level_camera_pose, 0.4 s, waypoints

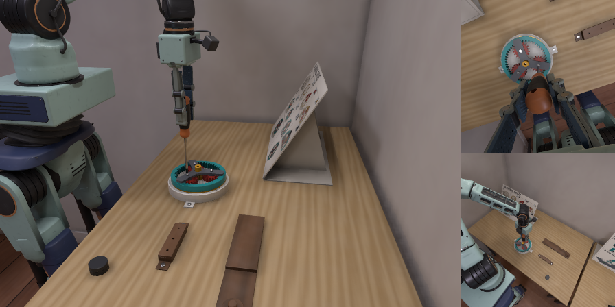R -111 246 766, 0 100 0, -27 0 -96, 31. Base. Camera 466, 0 42 91, 100 1 0
R472561442500600500473500404031 B500500500

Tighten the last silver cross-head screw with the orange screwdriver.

R472561442500600500556500417020
